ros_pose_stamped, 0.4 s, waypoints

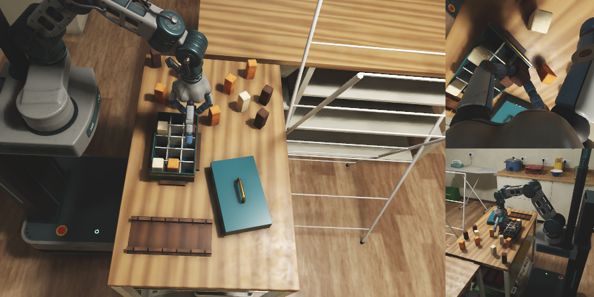R 478 48 117, 1 1 -100, 100 -1 1, 29, tips 0 -25 158, 124 0 138, 0 24 158, -126 0 136. Base. Camera 492 -594 1011, 9 49 -87, 100 0 10
pose: {position: {x: 0.4784, y: 0.0476, z: 0.1174}, orientation: {x: 0.711, y: 0.704, z: 0.008, w: 0.000}}
gripper: {position: 0.0293}
thumb: {thumb_x: 0.0000, thumb_y: -0.0246, thumb_z: 0.1577}
index: {index_x: 0.1235, index_y: 0.0000, index_z: 0.1378}
middle: {middle_x: 0.0000, middle_y: 0.0237, middle_z: 0.1580}
ring: {ring_x: -0.1262, ring_y: 0.0000, ring_z: 0.1359}
base: {forward: 0.0000, left: 0.0000, turn_left: 0.000}

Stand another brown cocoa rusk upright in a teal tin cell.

pose: {position: {x: 0.4782, y: 0.0476, z: 0.0815}, orientation: {x: 0.711, y: 0.703, z: 0.008, w: 0.002}}
gripper: {position: 0.0147}
thumb: {thumb_x: 0.0000, thumb_y: -0.0213, thumb_z: 0.1566}
index: {index_x: 0.1285, index_y: 0.0000, index_z: 0.1327}
middle: {middle_x: 0.0000, middle_y: 0.0187, middle_z: 0.1563}
ring: {ring_x: -0.1263, ring_y: 0.0000, ring_z: 0.1358}
base: {forward: -0.0001, left: 0.0000, turn_left: 0.000}
